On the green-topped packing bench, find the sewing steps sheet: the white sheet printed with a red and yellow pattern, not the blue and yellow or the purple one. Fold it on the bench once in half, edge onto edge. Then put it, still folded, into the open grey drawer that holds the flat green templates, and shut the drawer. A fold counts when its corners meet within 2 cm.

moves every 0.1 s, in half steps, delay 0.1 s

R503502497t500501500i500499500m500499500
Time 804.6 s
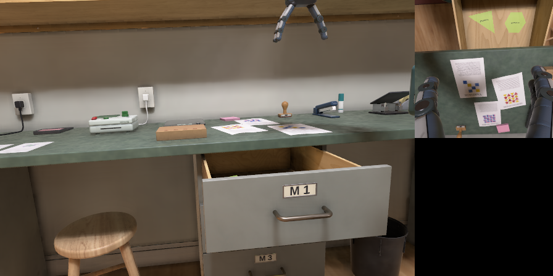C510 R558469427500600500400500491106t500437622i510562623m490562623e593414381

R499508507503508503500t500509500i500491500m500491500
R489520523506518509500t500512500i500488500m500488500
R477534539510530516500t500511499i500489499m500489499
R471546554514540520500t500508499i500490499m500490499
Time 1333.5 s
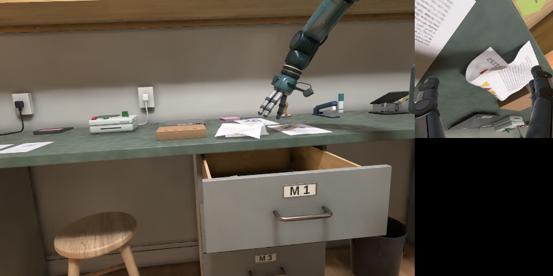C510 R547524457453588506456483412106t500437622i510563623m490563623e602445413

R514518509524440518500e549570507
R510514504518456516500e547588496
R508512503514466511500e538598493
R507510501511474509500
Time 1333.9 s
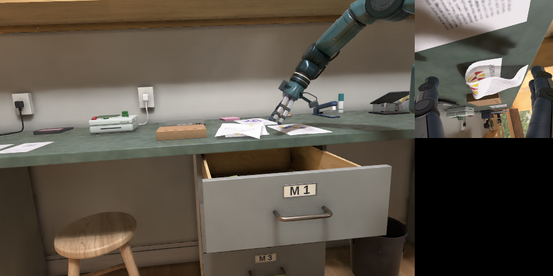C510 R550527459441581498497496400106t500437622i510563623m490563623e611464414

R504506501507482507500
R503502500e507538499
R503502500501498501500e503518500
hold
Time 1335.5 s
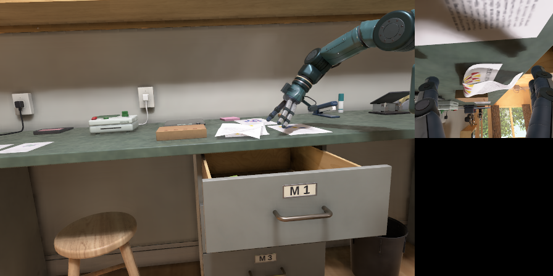C510 R550528460438578495508500400106t500437622i510563623m490563623e614475413

R499510493500508514500
R499510493500508514500e517534483
R497510494500508514500e516532485
R499508496500508511500e511520489
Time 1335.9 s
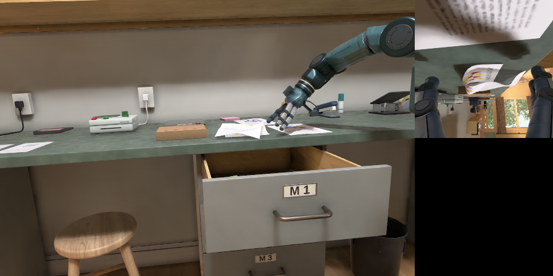C510 R549530459430572499501501400106t500437622i510563623m490563623e617481409

R500504497499506507500e507516493
hold
hold
R501502499501500501500
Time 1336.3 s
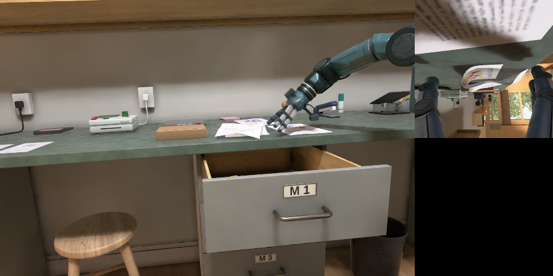C510 R548531458427568501498500400106t500437622i510563623m490563623e618484408

hold
hold
R496492496499504490500
R493484493497512477500
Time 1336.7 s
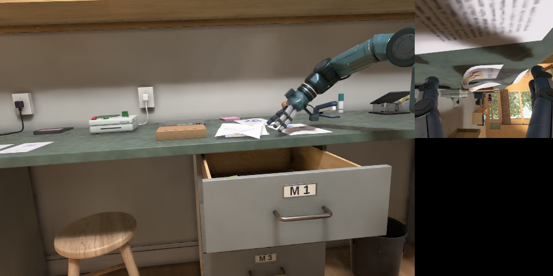C510 R548531459427568502498500400106t500437622i510563623m490563623e618484408

R487478490496518465500
R483474489495522458500
R479478487493528456500
R480484489490532459500
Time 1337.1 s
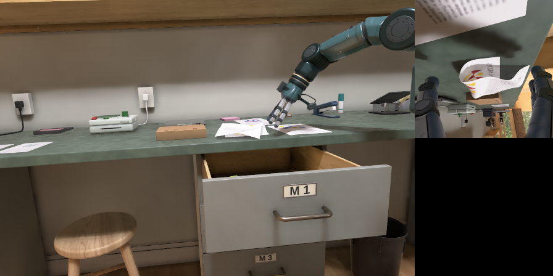C510 R546526457446584507485499401106t500437622i510563623m490563623e611473407

R482490490486536463500
R482496490486538466500
R480498489486536466500
R480500489486536466500
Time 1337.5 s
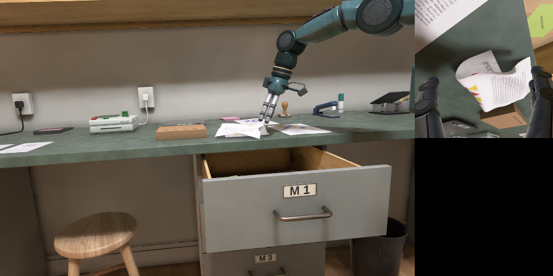C510 R542524455477597508456497410106t500437622i510563623m490563623e592464409

R483502491489530472500
R489502491492520480500
R497500494496510490500
hold
